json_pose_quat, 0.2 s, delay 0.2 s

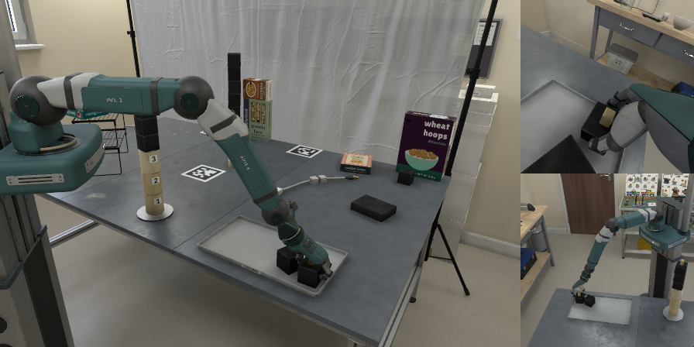R 715 -59 52, 12 39 -92, 75 -64 -17, 59, tips 15 9 124, 21 82 125, 4 82 125. Base. Camera 394 -917 730, 17 90 -39, 98 -18 1
{"arm": {"position": [0.715, -0.059, 0.052], "rotation": [0.156, -0.896, -0.394, -0.134], "gripper": 0.059, "thumb": [0.015, 0.009, 0.124], "index": [0.021, 0.082, 0.125], "middle": [0.004, 0.082, 0.125]}, "base": [0.000, 0.000, 0.000]}

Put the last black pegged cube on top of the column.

{"arm": {"position": [0.714, -0.059, 0.050], "rotation": [0.157, -0.895, -0.395, -0.135], "gripper": 0.043, "thumb": [0.015, 0.014, 0.124], "index": [0.021, 0.079, 0.125], "middle": [0.004, 0.080, 0.125]}}
